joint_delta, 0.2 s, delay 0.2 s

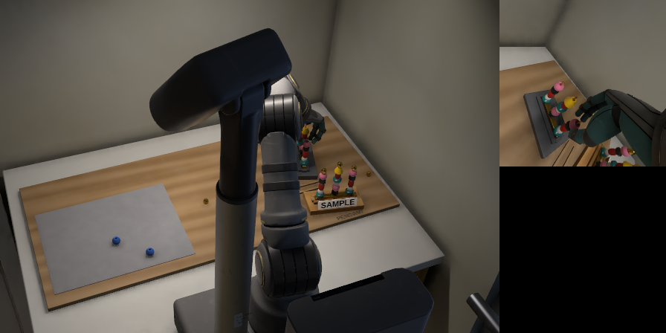R joints 9 36 -18 87 -29 44 79, 507 -271 122, -1 4 -100, 12 -99 -4, 22, tips 13 22 104, 20 56 105, 5 57 105. Torso joints 584. Base. Camera -589 386 1160, 68 -31 -67, -38 -92 5

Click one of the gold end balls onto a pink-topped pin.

R566440521509519475356505t500498500i500502500m500502500 B500500500
